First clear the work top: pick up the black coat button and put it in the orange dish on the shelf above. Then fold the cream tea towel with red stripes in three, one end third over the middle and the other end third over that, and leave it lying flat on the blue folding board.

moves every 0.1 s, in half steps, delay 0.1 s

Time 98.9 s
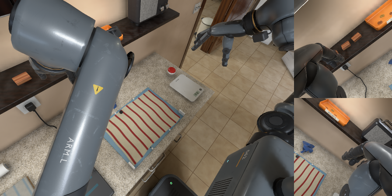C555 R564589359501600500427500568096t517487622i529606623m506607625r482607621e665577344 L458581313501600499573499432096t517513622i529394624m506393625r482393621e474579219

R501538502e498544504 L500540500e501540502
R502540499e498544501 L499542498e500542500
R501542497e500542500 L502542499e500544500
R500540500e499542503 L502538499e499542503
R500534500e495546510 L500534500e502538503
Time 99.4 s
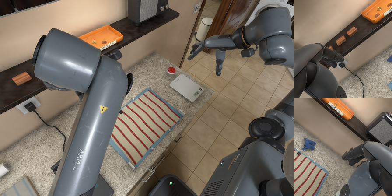C555 R564600360501600500427500568096t517487622i529606623m506607625r482607621e665589344 L458593313501600499573499432096t517513622i529394624m506393625r482393621e474591219

R500524500e483556530 L498524501e503530505
hold
L501500502
L502500499
hold
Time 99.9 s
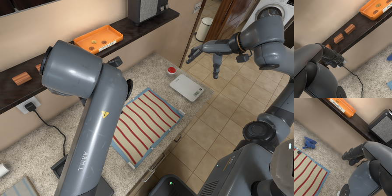C555 R564604360501600500427500568096t517487622i529606623m506607625r482607621e662598348 L458596314501600499573499432096t517513622i529394624m506393625r482393621e474597220

hold
R498502501
Rm500493500r500499500
Rm500467495r502480501
Rm500445474r504449488
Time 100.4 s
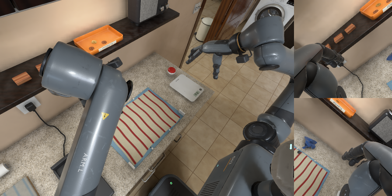C555 R563604360501600500427500568096t517487622i529606623m506602625r482605621e662598348 L458597314501600499573499432096t517513622i529394624m506393625r482393621e474597220

Ri500499500m500449458r505438458
Rm500472461r503458448
Rr501485461
Rm500497492
Rm500499495r500500495
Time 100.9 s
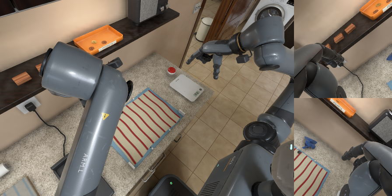C555 R563604360501600500427500568071t517487622i529605624m506544579r487540570e662598348 L458597314501600499573499432096t517513622i529394624m506393625r482393621e474597220

R500502500t500503501i499492502m500500496
R491514501500498500500t500508502i499487502e487520525
R478530502500496500500t500512501i499485498e475534542
R459552507500494500500t500510501i499489495e465540549
R443570508500492500500t500510498i499490489e459544550
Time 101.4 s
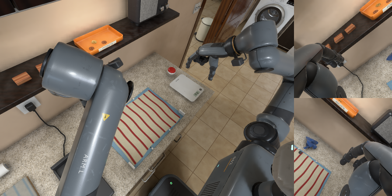C555 R560609360501600500425500567053t517497624i527589624m506544575r487540567e660602353 L458597313501600499573499432096t517513622i529394624m506393625r482393621e474597220

R434584509500492500500t500511491i499489486e455546548
R432586508500492500500t500512486i499489489e453546545
R433586507500492500500t500511486i500495495
R433588507501490502500t500510492i500497499
R433590510501490502500t500501501i500497499r500500499
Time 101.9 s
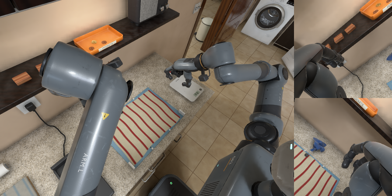C555 R543631362501600500420501560028t517515609i527575609m506544575r487540567e647614365 L458597314501600499573499432096t517513622i529394624m506393625r482393621e474597220

R434588512501492502500t500507500i499489497m500500498r500500497e448564526
R433588514500492500500t500502498i500501500m500499500r500500499
R433588514500492500500t501508496i500497499m500500499r500500499
R434588516501492502500t501516494i499489496m500500497r500500498
R434588516501492502500t500499500i500501501m500500501r500500501
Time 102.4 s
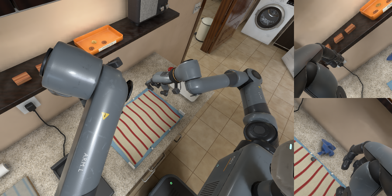C555 R524654365501600500415501553017t518523607i526569607m506544574r487540565e632630372 L458597314501600499573499432096t517513622i529394624m506393625r482393621e474597220

R436588520501492502500r500500502
R436588522501492502500
R435588525501494502500
R435588525501494502500
R436586527501494502500
